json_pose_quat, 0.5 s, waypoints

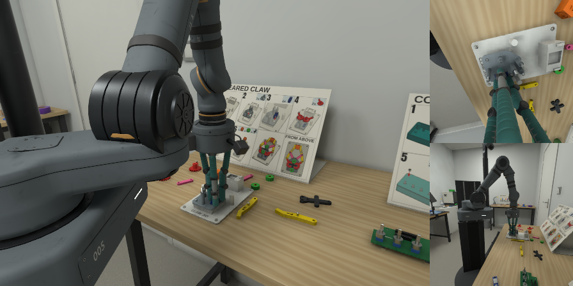R 265 323 41, 0 0 -100, 1 100 0, 19. Base. Camera 324 -262 399, -9 94 -34, 100 8 -4
{"arm": {"position": [0.265, 0.323, 0.041], "rotation": [0.000, 0.007, 1.000, 0.000], "gripper": 0.019}, "base": [0.000, 0.000, 0.000]}

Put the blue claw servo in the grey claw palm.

{"arm": {"gripper": 0.029}, "base": [0.000, 0.000, 0.001]}
